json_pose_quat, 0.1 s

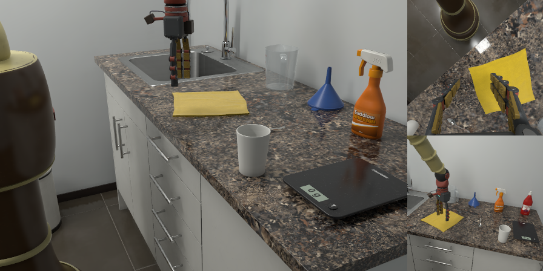R 556 -189 122, 1 0 -100, 61 79 0, 80. Camera 128 -1303 448, 38 83 -40, 91 -42 -1
{"arm": {"position": [0.556, -0.189, 0.122], "rotation": [0.003, 0.322, 0.947, -0.001], "gripper": 0.080}}

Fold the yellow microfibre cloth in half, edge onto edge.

{"arm": {"position": [0.548, -0.181, 0.101], "rotation": [0.002, 0.338, 0.941, -0.002], "gripper": 0.044}}
